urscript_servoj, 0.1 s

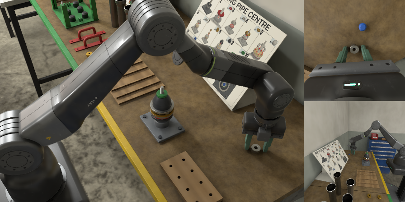R joints 13 61 57 0 62 -63, 677 -203 17, 0 0 -100, 77 -64 0, 43. Torso joints 480. Base. Camera 114 -599 809, 34 64 -69, 87 -48 -2
servoj([0.2183, 1.0582, 0.9990, 0.0043, 1.0841, -1.0915])
rq_move(155)
set_torso([0.480])
set_base([0.000, 0.000, 0.0000])

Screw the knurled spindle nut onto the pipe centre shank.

servoj([0.2180, 1.0586, 1.0013, 0.0043, 1.0811, -1.0913])
rq_move(137)
set_base([0.000, 0.000, 0.0001])
